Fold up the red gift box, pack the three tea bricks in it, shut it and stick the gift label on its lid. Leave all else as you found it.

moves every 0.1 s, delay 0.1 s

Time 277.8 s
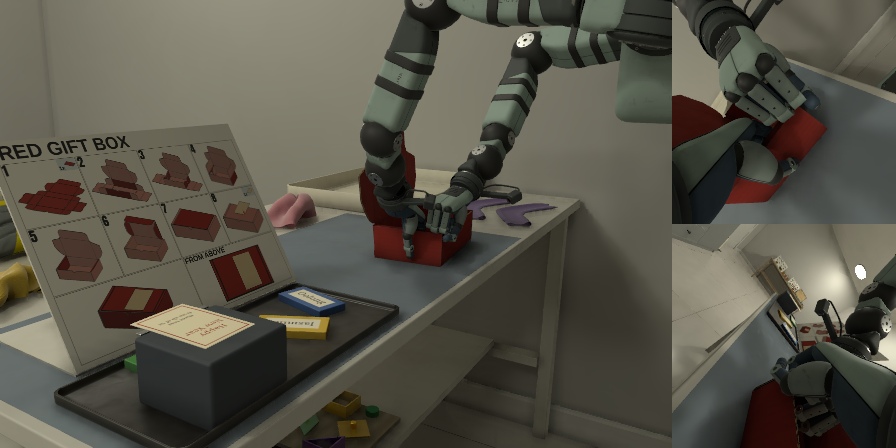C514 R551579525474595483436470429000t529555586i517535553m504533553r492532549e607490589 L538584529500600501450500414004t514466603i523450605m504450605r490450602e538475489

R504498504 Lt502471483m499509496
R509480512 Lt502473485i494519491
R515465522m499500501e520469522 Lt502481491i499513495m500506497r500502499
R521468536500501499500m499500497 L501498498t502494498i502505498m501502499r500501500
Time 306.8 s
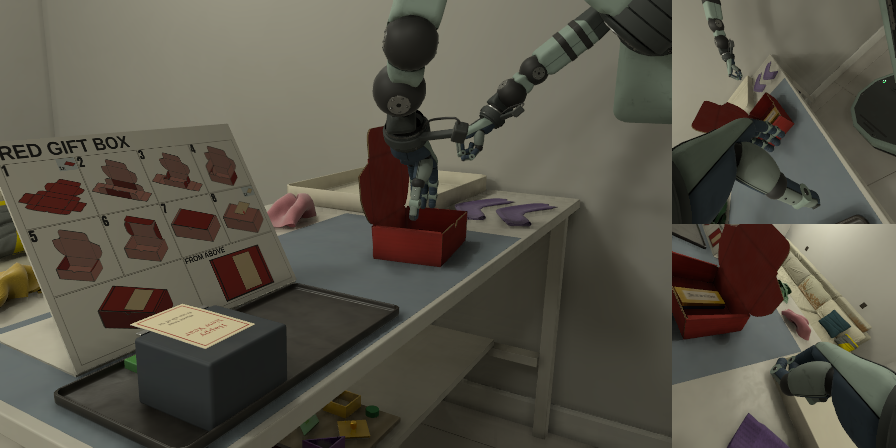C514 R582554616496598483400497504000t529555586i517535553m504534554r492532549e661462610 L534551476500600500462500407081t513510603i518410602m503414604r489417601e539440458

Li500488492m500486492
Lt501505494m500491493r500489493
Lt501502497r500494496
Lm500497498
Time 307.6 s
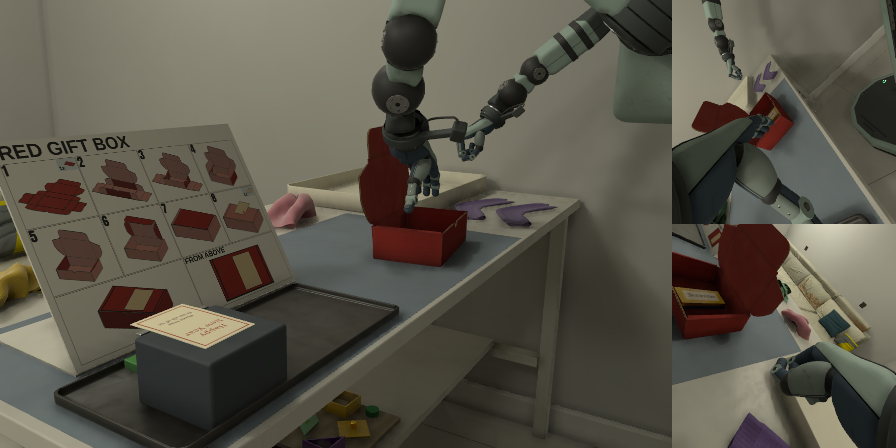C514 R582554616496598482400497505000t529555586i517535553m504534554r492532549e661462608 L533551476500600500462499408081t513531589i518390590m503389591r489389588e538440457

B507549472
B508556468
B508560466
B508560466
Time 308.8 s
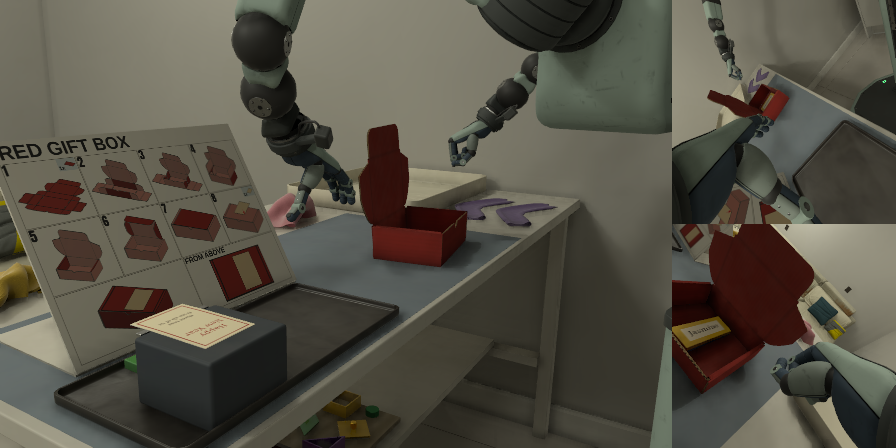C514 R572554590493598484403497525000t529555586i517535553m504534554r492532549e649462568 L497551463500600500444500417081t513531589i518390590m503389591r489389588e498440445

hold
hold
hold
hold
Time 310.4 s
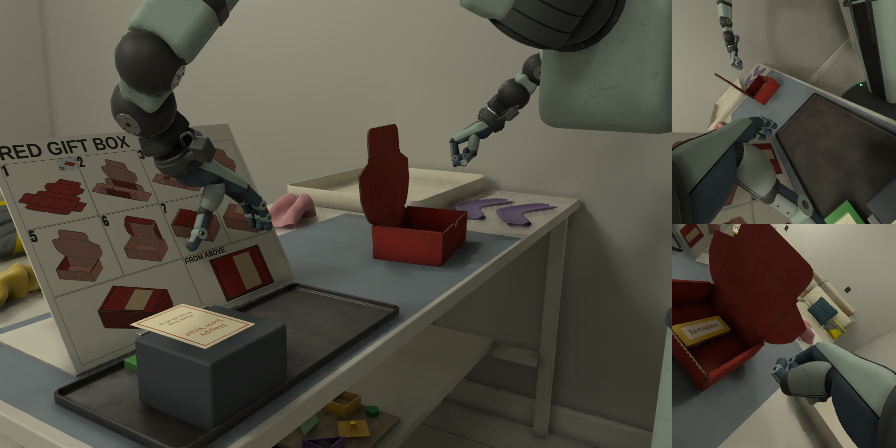C514 R573554591493598484403497525000t529555586i517535553m504534554r492532549e649462568 L466555436511599494443501418081t513527592i518396595m503395595r489395592e487458420

L469503473t500502499i500499500m500499500
L480501481499500499500t500502499i500498499m500499500
L492499492t500503499i500497498m500498499
hold
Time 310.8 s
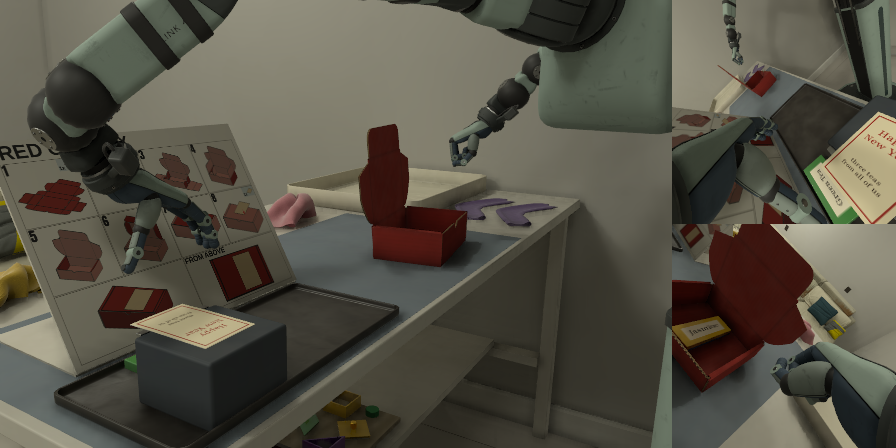C514 R573554590493598484403497525000t529555586i517535553m504534554r492532549e649462568 L452557425515599491443501418081t513525594i518397596m503396596r489395592e486474405

L501498501
hold
L501501500
L499511499500499500500
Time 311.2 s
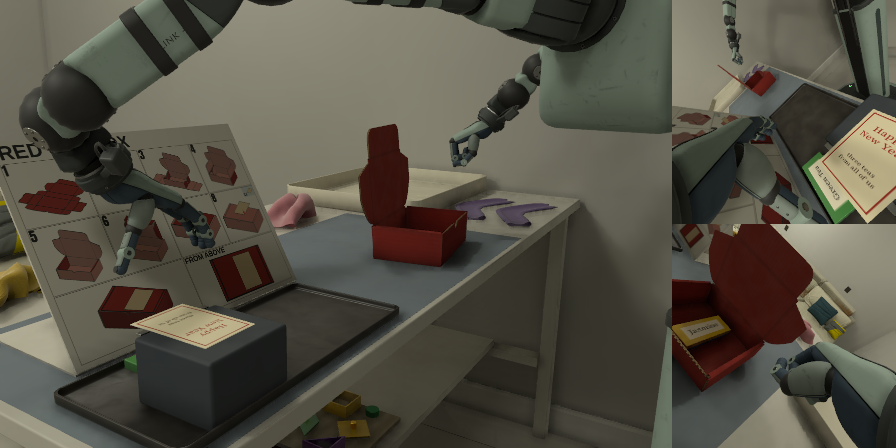C514 R573554591493598484403497525000t529555586i517535553m504534554r492532549e649462568 L451556424515598491442501418081t513525595i518396594m503396596r489395592e486475405

L497522499500498499500
L497533498501498498500
L499539498
L501538498
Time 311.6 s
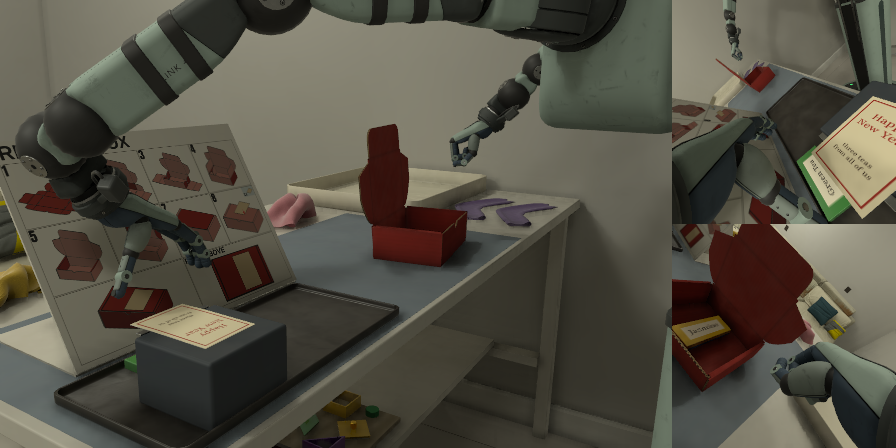C514 R573554590493598484403497525000t529555586i517535553m504534554r492532549e649462568 L450563424516598491444502417081t513526595i518396594m503396596r489395592e486484405

L503534499500500500500
L504527499
L504520498
L504515498
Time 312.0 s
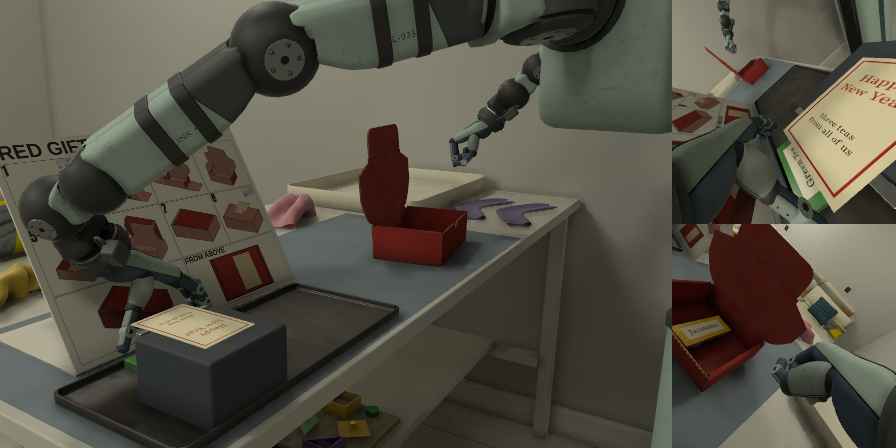C514 R573554590493598484403497525000t529555586i517535553m504534554r492532549e649462568 L451580423518598492444503417081t513526595i518396594m503396596r489395592e487498407

L505512498
L504507499
hold
L501499500
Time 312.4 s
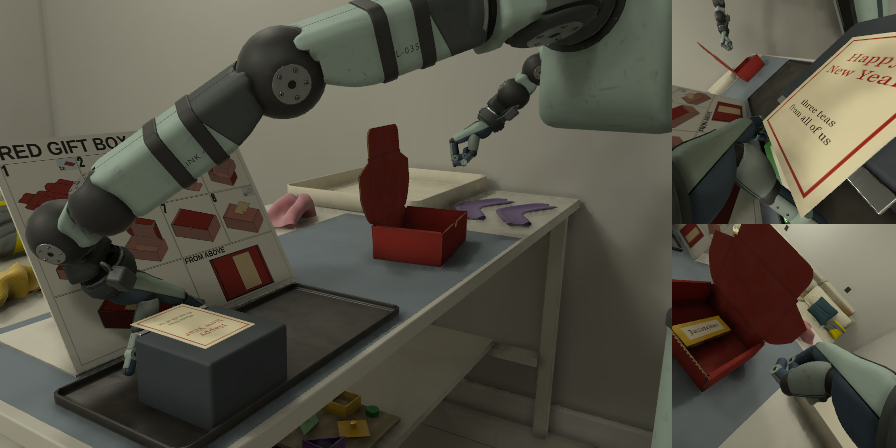C514 R573554590493598484403497525000t529555586i517535553m504534554r492532549e649462568 L452586422518598492444503417081t513526595i518396594m503396596r489395592e488502407

Lt500498501m500501501r500501501
Lt500495504i500503503m500505504r500504503
Lt500495503r500504503
Li500504503m500505503r500504503
Lt500498501i500505503m500503502r500504503
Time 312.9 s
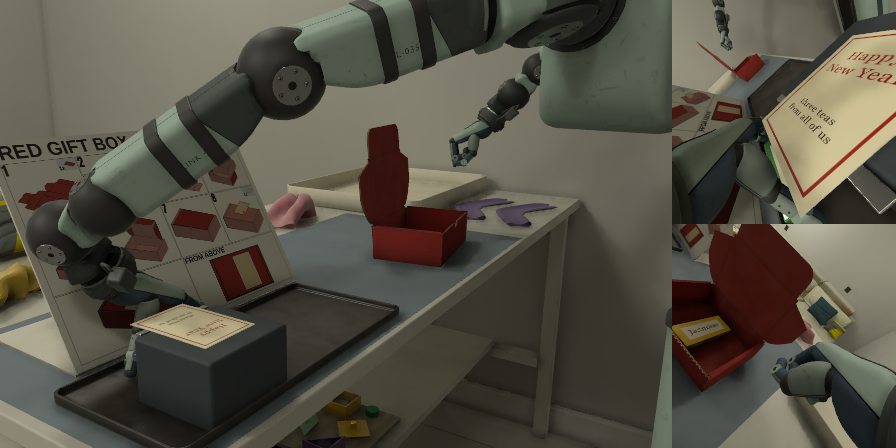C514 R573554590493598484403497525000t529555586i517535553m504534554r492532549e649462568 L452586422517598492444503417081t513522597i518398597m503399599r489398595e488503407

hold
Lt500499501m500501501
Lm500501500
Lt500495502i500504502m500503501
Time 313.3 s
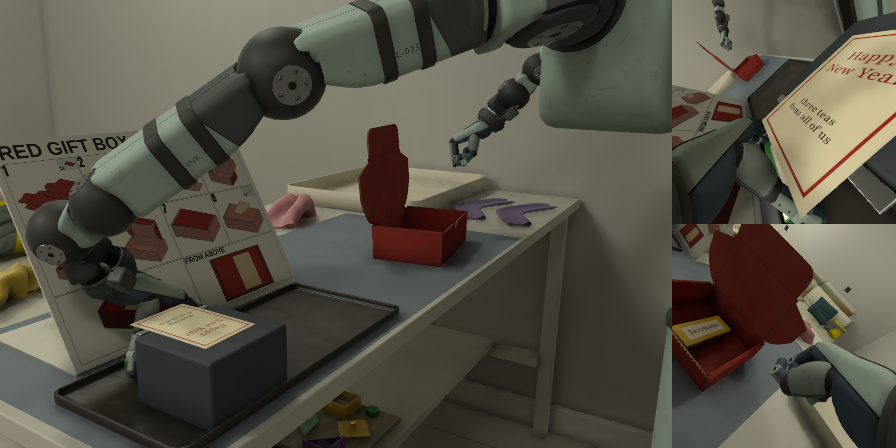C514 R573554590493598484403497525000t529555586i517535553m504534554r492532549e649462568 L452586422517598492444503417081t513520598i518403599m503402601r489402597e488503407

Lt500499500i500500501m500501500
Lt500497501i500501501m500501501r500503502
Lt500493502i500504501m500502500r500506503
Lt500485505i500509503m500506502r500507504
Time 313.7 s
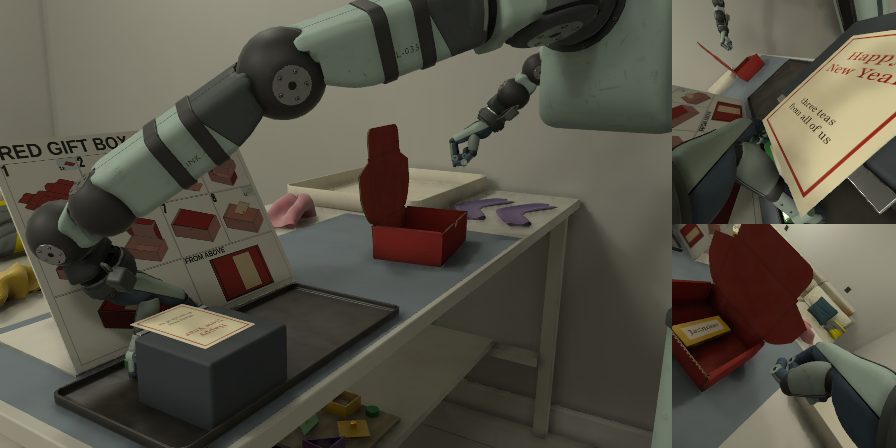C514 R573554590493598484403497525000t529555586i517535553m504534554r492532549e649462568 L452586422517598492444503417081t513517599i518404601m503404601r490403598e488502407

Lt500485504i500509503r500505502
Lr500503501
Lr500504501
Lr500503501
hold
Li500509503
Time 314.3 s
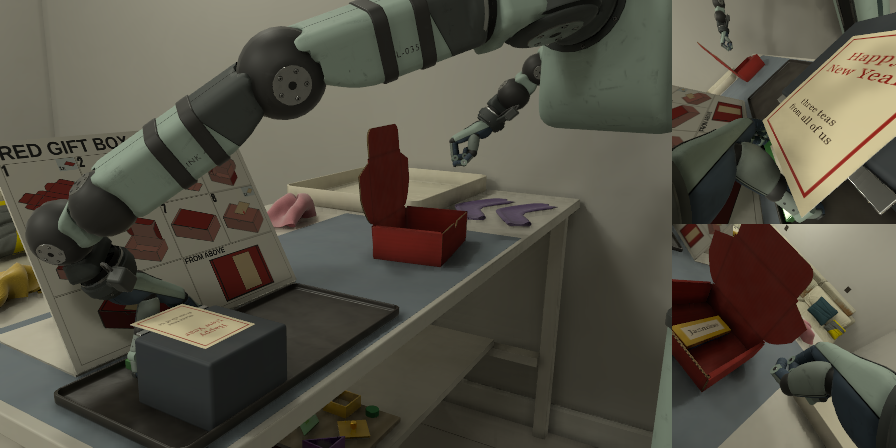C514 R573554590493598484403497525000t529555586i517535553m504534554r492532549e649462568 L452586422517598492444503417081t513514601i518406601m503405602r489405600e488502407

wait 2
L501492500
L501485502
L502480510t498487503
L504480520
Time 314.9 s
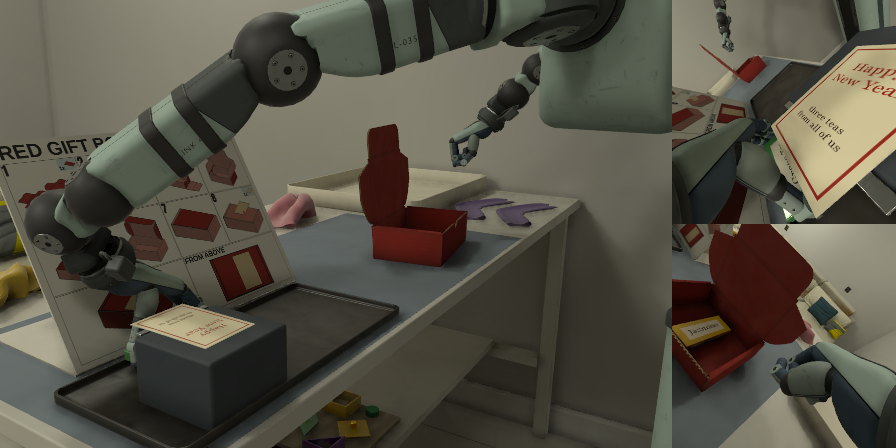C514 R573554590493598484403497525000t529555586i517535553m504534554r492532549e649462568 L451583423517598492444503417081t514514601i518406601m503405602r489405600e487499407

L509480527
L514482530
L519484531
L522486530
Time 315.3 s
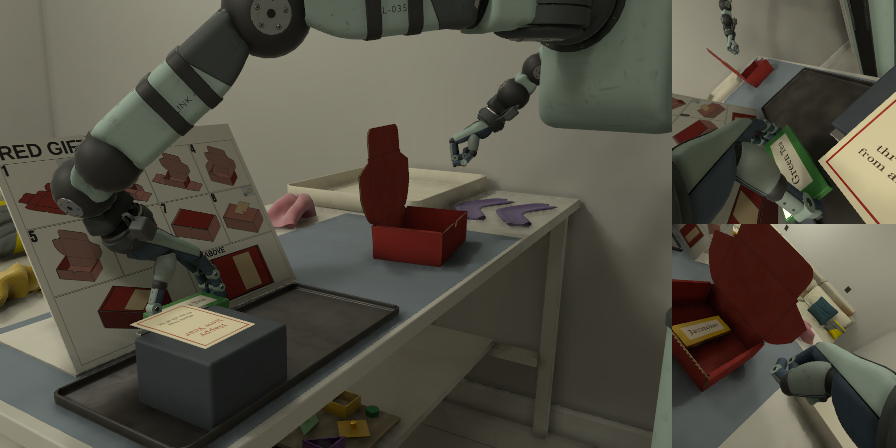C514 R573554590493598484403497525000t529555586i517535553m504534554r492532549e649462568 L454575433517598492444503417081t513514601i518406601m503405602r489405600e485487410

L520489525
L515492519t497488503r501503501
L509495510
hold
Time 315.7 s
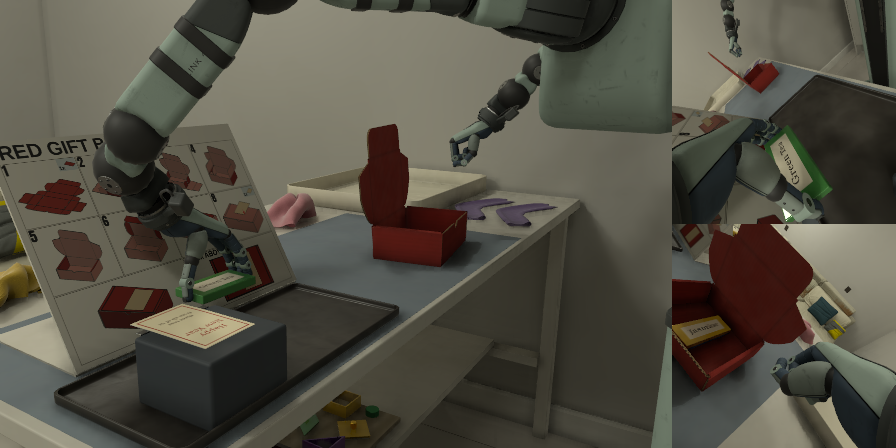C514 R573554591493598484403497525000t529555586i517535553m504534554r492532549e649462568 L462571445517598492444503417081t512514601i518406601m503405602r490405600e483476418

hold
hold
L511495507t500487503
L524490516
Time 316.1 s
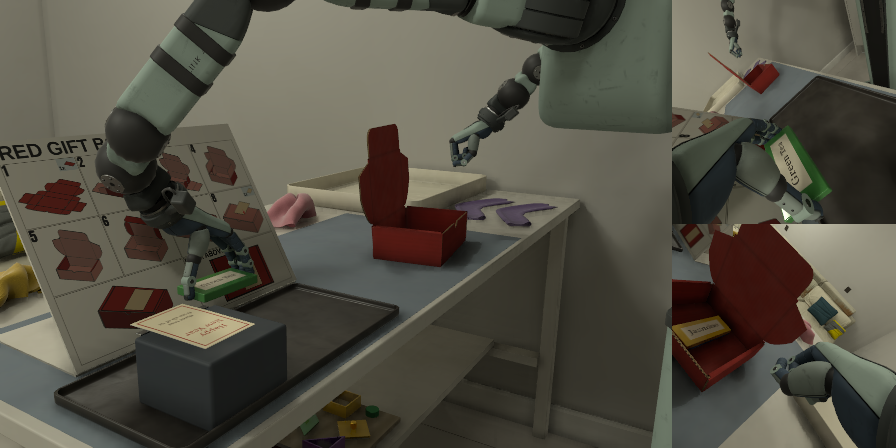C514 R573554590493598484403497525000t529555586i517535553m504534554r492532549e649462568 L463571445517598492444503417081t511514601i518406601m503406602r490405600e483475418

L538483524e505464519
L548480529
L553481534500499500500
L553486537500498500500
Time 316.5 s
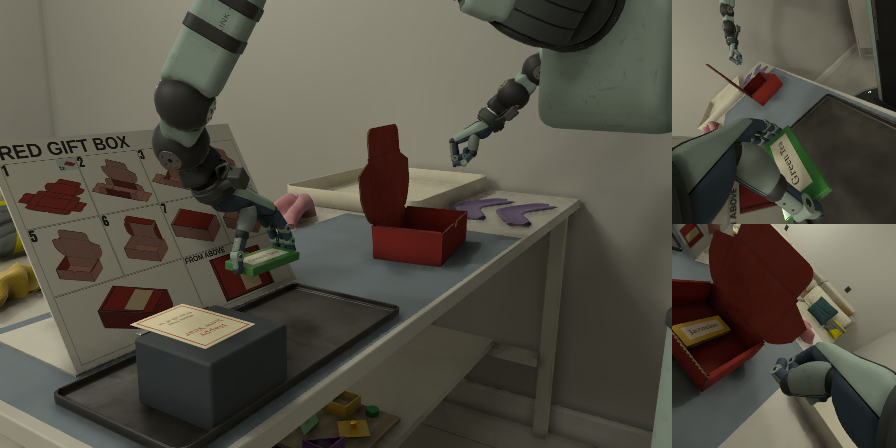C514 R573554591493598484403497525000t529555586i517535553m504534554r492532549e649462568 L479564457517598492444503417081t512514601i518406601m503406602r490405600e486461426

L552491541501497501500
L551494546501496501500
L551496548501496501500
L551497549501496501500
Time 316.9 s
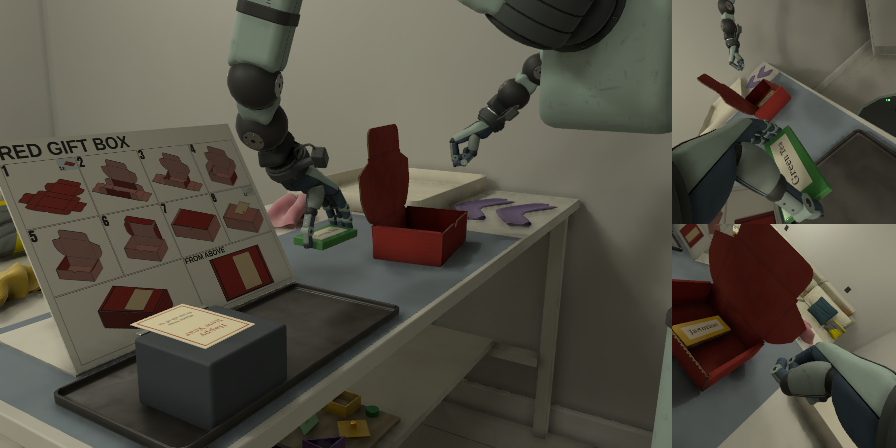C514 R573554591493598484403497525000t529555586i517535553m504534554r492532549e649462568 L501561475516599493449502414081t512514601i518406601m503406602r490405600e491451439

L551497550502495502500
L550496551502495502500t500488503i499509503r500504501
L550497552501495501500
L549499552501496501500
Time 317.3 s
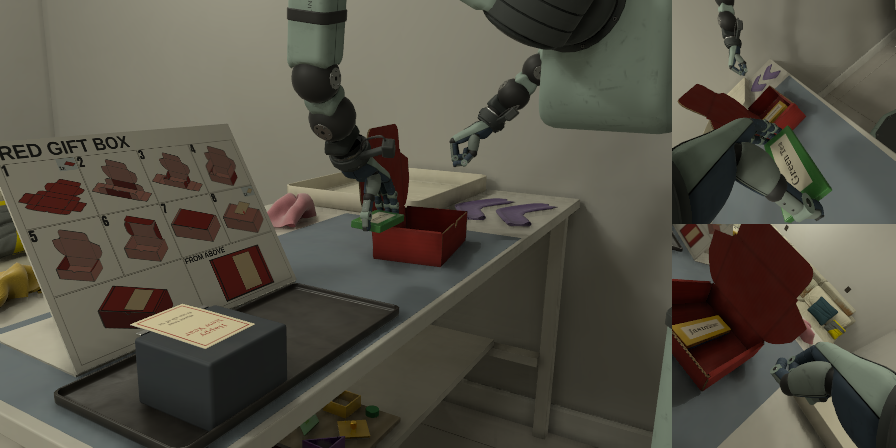C514 R573554591493598484403497525000t529555586i517535553m504534554r492532549e649462568 L523560498514599496455502411081t513514601i518406601m503406602r490405600e497449454

L545500553502496501500
L540500554502497501500r500502501
L532501556501498501500
L526503558
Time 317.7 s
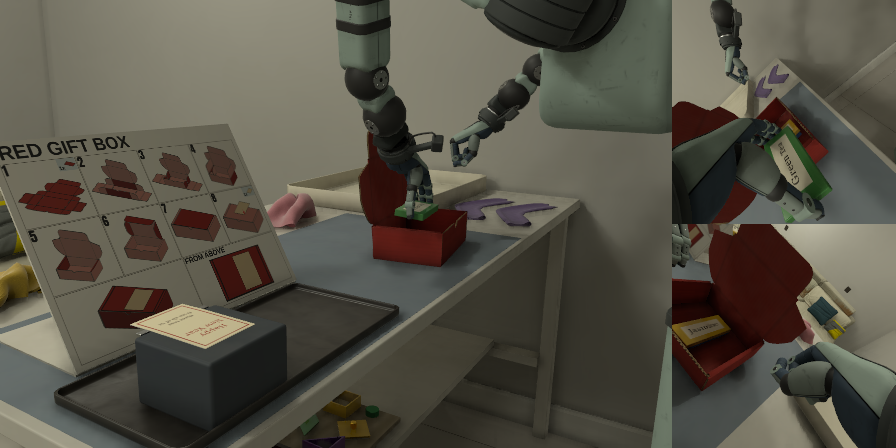C514 R573554591493598484403497525000t529555586i517535553m504534554r492532549e649462568 L539560518512599497459503409081t513514601i517406601m503406602r489405600e509451472

L522504560
L519505557
L513510543
L507515527e505530512
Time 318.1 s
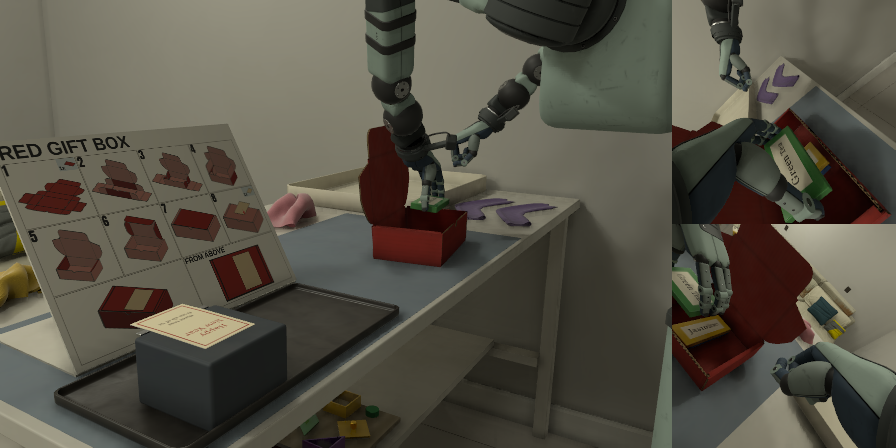C514 R573554591493598484403497525000t529555586i517535553m504534554r492532549e649462568 L550563546512599497460502409081t513514601i517406601m503406602r489405600e521458484

L503511511e497521504
Le498510502
L499499498
Lt499488503i500510503m501505501r500504501
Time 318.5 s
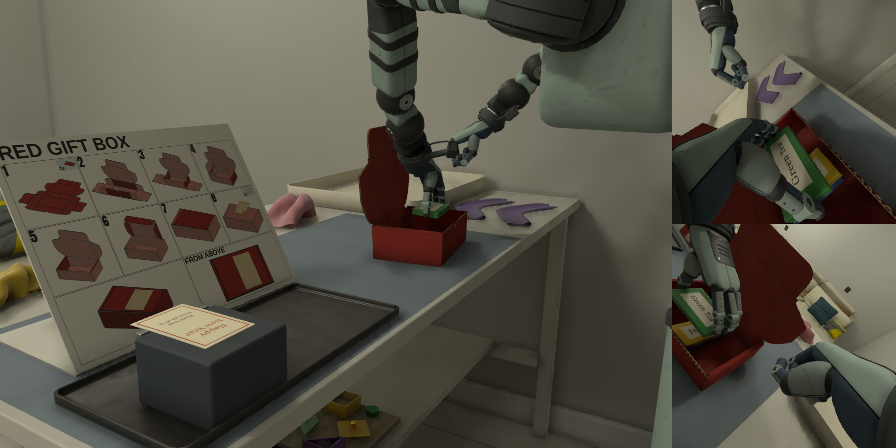C514 R573554591493598484403497525000t529555586i517535553m504534554r492532549e649462568 L551567551512599497460503409081t513514601i517406601m503406602r489405600e522466487

hold
hold
hold
L499499498
Lt498488503r500502501
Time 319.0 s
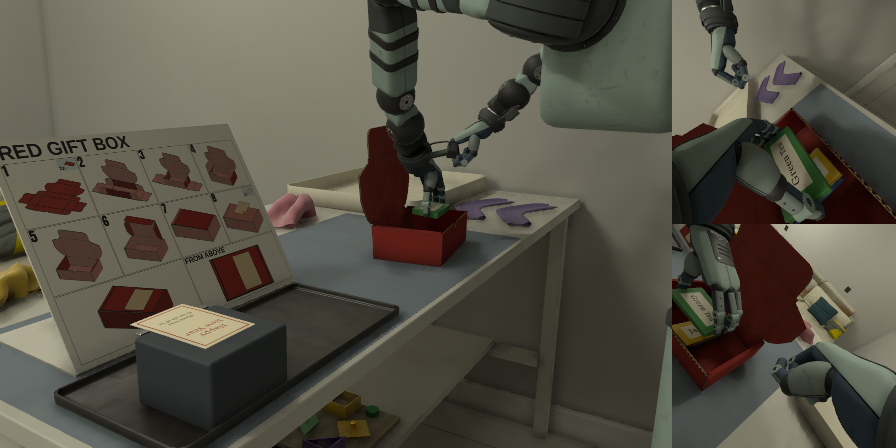C514 R573554591493598484403497525000t529555586i517535553m504534554r492532549e649462568 L551567552512599498460503409081t513514601i518406601m503406602r489406600e522466487

hold
hold
L499510499
L498520499
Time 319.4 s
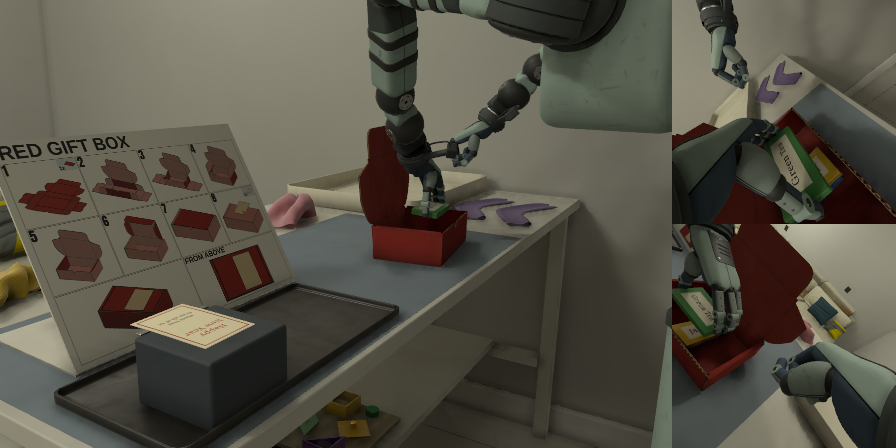C514 R573554591493598484403497525000t529555586i517535553m504534554r492532549e649462568 L551567551512599498460503409081t512515601i518406601m503406602r489405600e522466487

L499525499
L499524499
L500519498
L500513498t500491502i500507502m500503500
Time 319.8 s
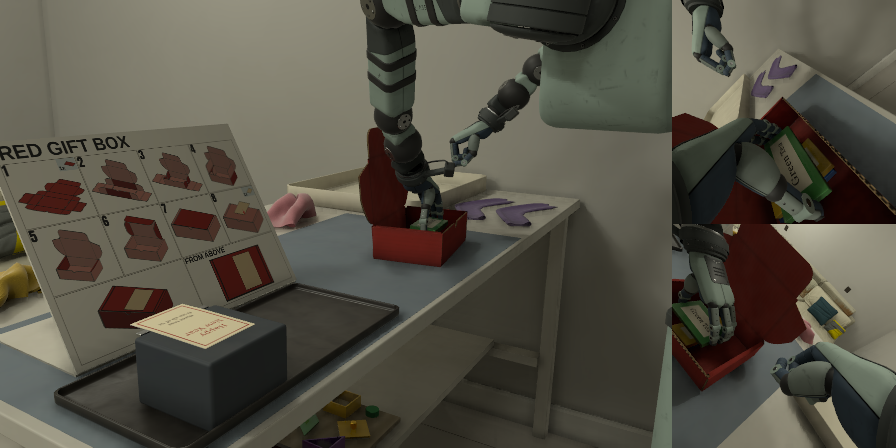C514 R573554591493598484403497525000t529555586i517535553m504534554r492532549e649462568 L550577552512599497460503409081t512515601i518406601m503406602r489405600e522475489

L500506498t500497501i500502501m500501500r500501500
Lt500501500i500499500m500499500r500499500
L499500499t500501499r500499499
Lt500501499i500500499m500499499r500499499
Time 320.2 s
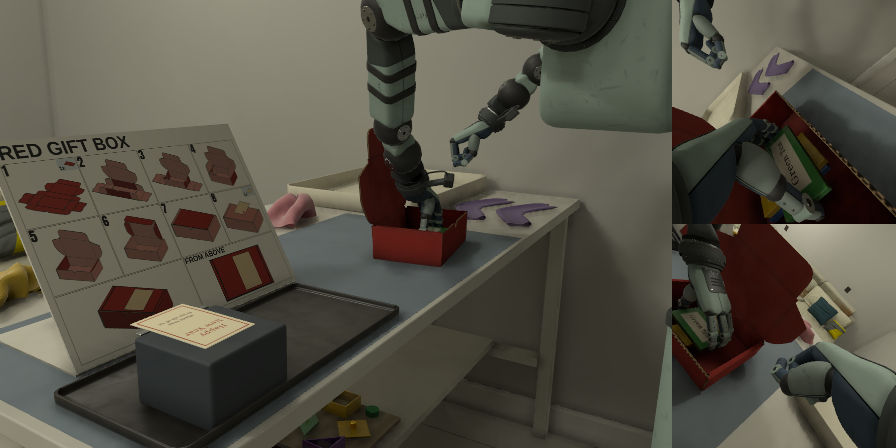C514 R573554591493598484403497525000t529555586i517535553m504534554r492532549e649462568 L550580551512599498460503409081t512515601i518405601m503405602r489405600e522478489

Lt500501499i500500499m500499499r500499499
Lt497503499i500497498m500497498r500497498
Lt500508495i500493495m500494496r500492495
Lt501507496r500493496
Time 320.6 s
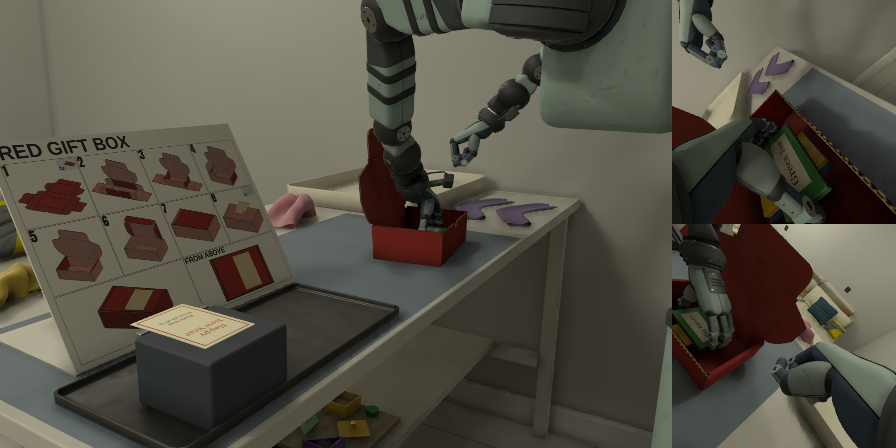C514 R573554591493598484403497525000t529555586i517535553m504534554r492532549e649462568 L550580552512599498460503409081t512517599i518404600m503403601r489403598e522478489

Lt499504497i500496498r500496497
Lt500501499m500498499
L501498498
hold
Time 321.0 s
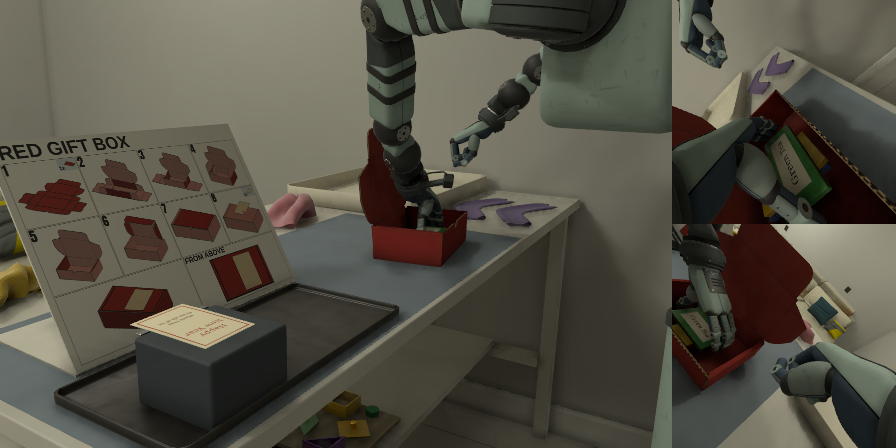C514 R573554591493598484403497525000t529555586i517535553m504534554r492532549e649462568 L550580552512599498460503409081t511524596i518397596m503398597r489397594e522478489

Lt501500500
L500499499
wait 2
L501487498
L502474497
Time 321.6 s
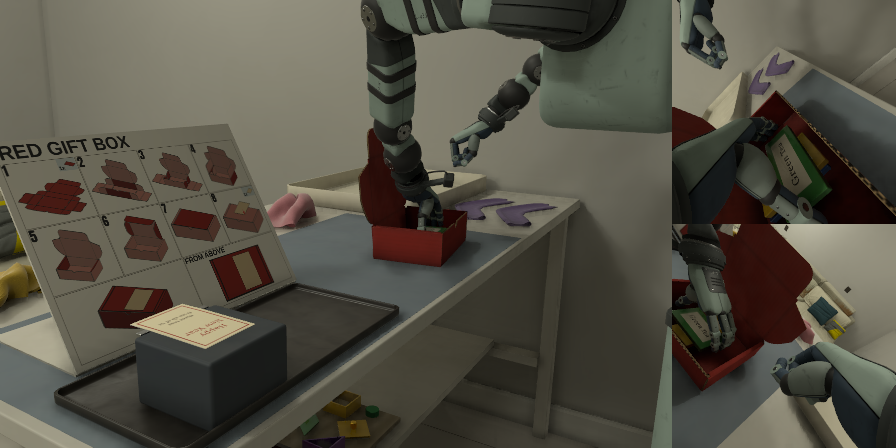C514 R573554591493598484403497525000t529555586i517535553m504534554r492532549e649462568 L550580551512599497460503409081t513524596i518397596m503397597r489397594e522478489

L500460495501498500500
L495454490501496499500
L478463479501491498500
L461478467501485496500
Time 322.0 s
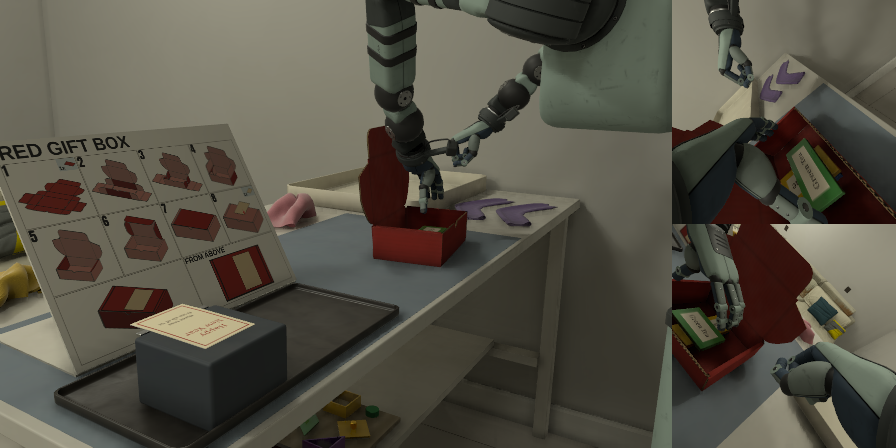C514 R573554591493598484403497525000t529555586i517535553m504534554r492532549e649462568 L549563549513599500464504407081t513524596i518397596m503397597r489397594e521463486

L453487462502482495500
L451490461503482495500
L451491462503482496500e466492460
L451491462502482496500e468494457
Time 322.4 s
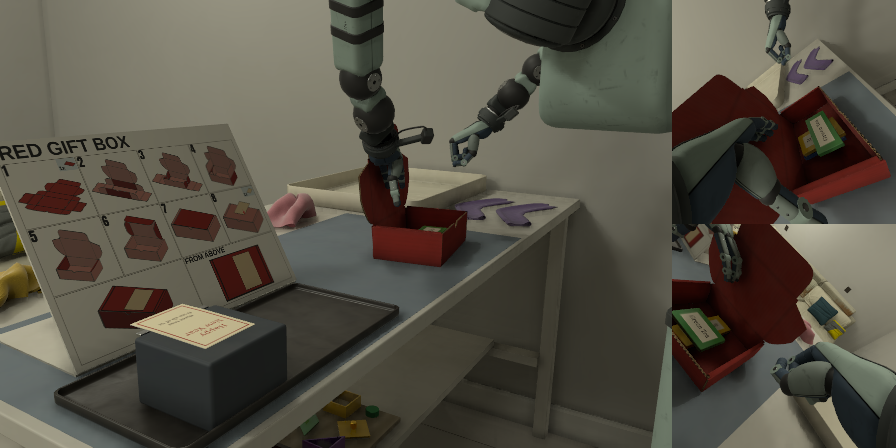C514 R573554591493598484403497525000t529555586i517535553m504534554r492532549e649462568 L529558533518598507490509401081t513524596i518397596m503397597r489397594e507454472

L452491462502482496500
L453491462502482496500
L454492463502482496500
L458493465502483496500
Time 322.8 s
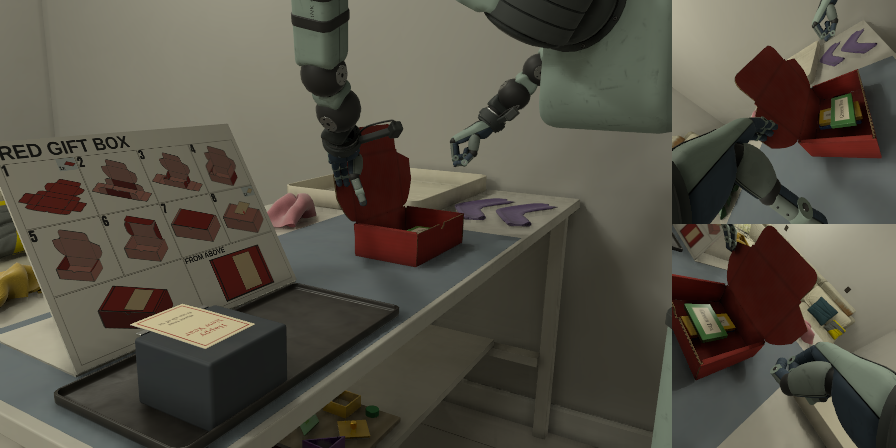C514 R573554591493598484403497525000t529555586i517535553m504534554r492532549e649462568 L509554518521596516517512402081t513524596i518397596m503397597r490397594e496452453

L469494473502488497500
L481496482501492498500
L491498491
hold
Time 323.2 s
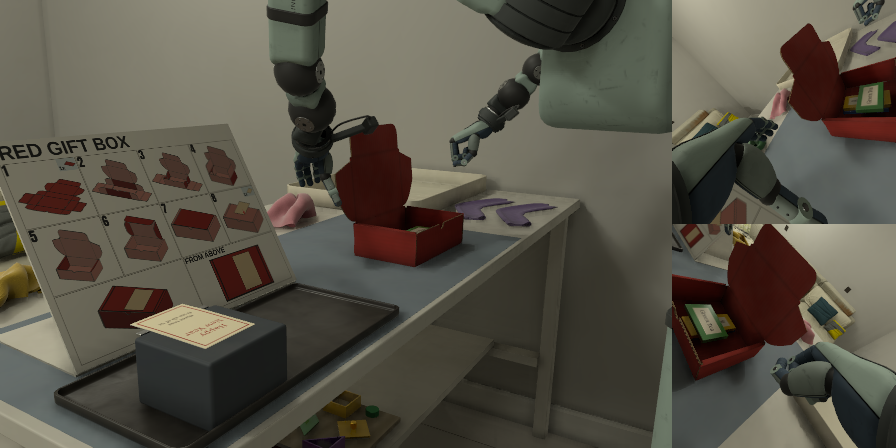C514 R573554590493598484403497525000t529555586i517535553m504534554r492532549e649462568 L497552508522595522534513407081t513524596i518397596m503397597r489397594e491451439

hold
hold
hold
Lt500499500i500502501
Lt500495503i500506504m500504502r500502502
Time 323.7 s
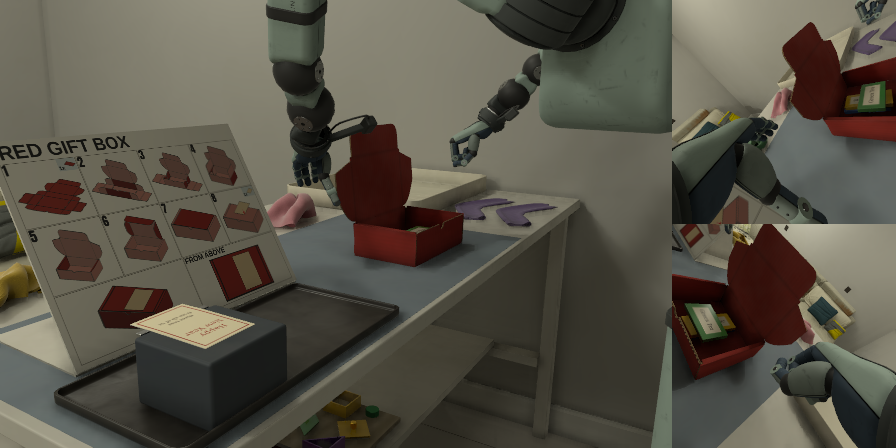C514 R573554591493598484403497525000t529555586i517535553m504534554r492532549e649462568 L497552508522595521534513407081t513524596i518397596m503397597r489397594e491450439

Lt501491506i500510507m500508506r500506505
Lt498489507i500512507m500511507r500507505
Lt501491505m500510506r500509505
Lt500495502i500505502m500506503r500508504
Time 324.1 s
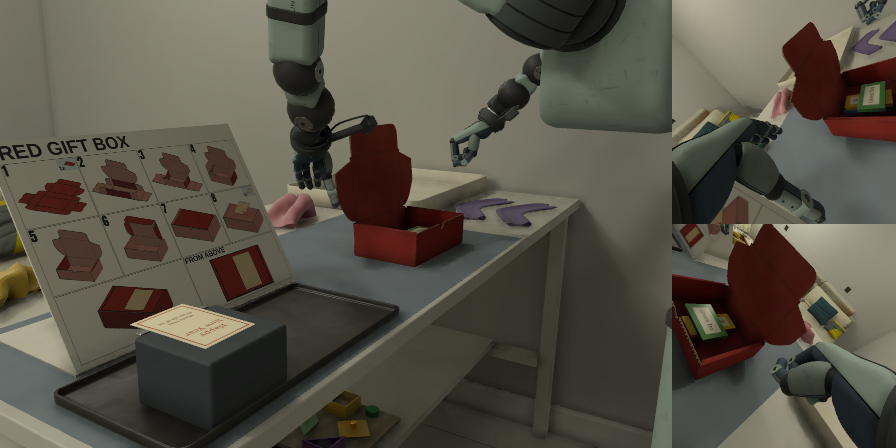C514 R573554591493598484403497525000t529555586i517535553m504534554r492532549e649462568 L497552508522595521534513407081t512514602i518408603m503406603r489403599e491450439

Lr500506503
hold
hold
Rt499495505i500496510m500499503r500500501
Rt499478516i500500534m500499519r500497512
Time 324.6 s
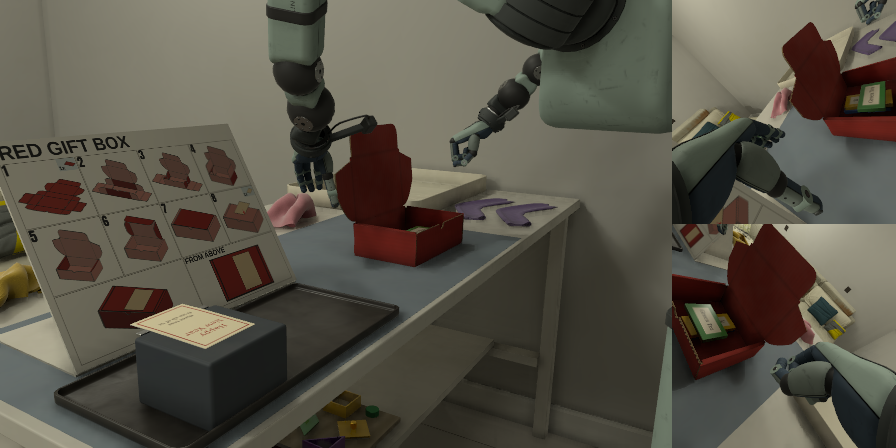C514 R573554591493598484403497525000t529555586i517535553m504534554r492532549e649462568 L497552508522595521534513407081t513511603i518413605m503410605r489410602e491450439

Rt493458520i501525550m499522544r499508538
Rt488448513i500557540m499550546r498540551
Rt485456502m499549530r498555540
Rt489472497i500532500m500533508r499550515
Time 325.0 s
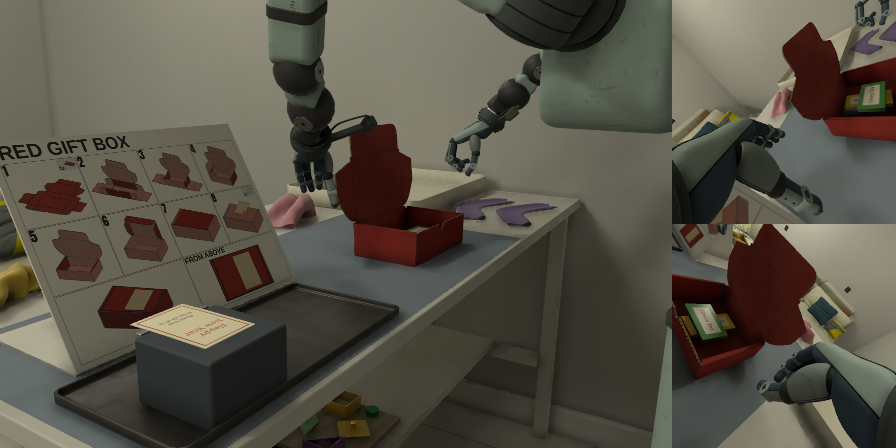C514 R573554591493598484403497525024t524517606i517557605m504551597r491538587e649462568 L497552508522595521533513407081t513511603i518413605m503410605r489410602e491450439

Ri500510497m500517500
Rr500512498
Rr500505499
hold
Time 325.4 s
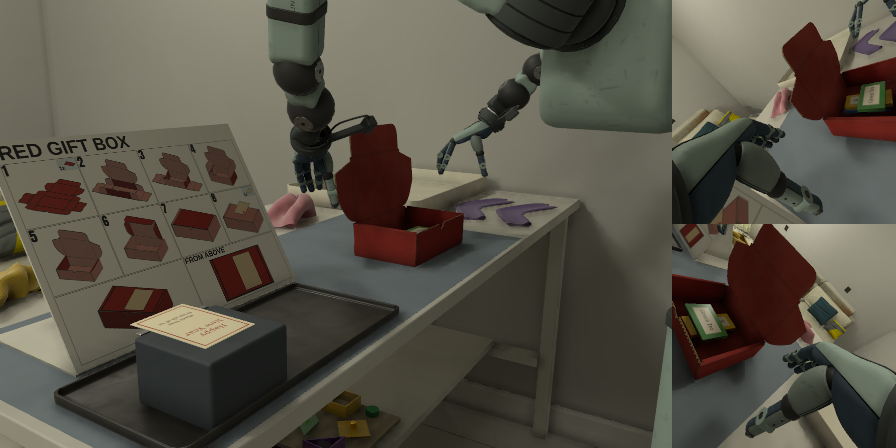C514 R573554591493598484403497525080t513490603i517586605m504586606r490587603e649462568 L497552508522595521534513407081t513511603i518413605m503410605r489410602e491450439

hold
B499497502
B498489508
B496478515
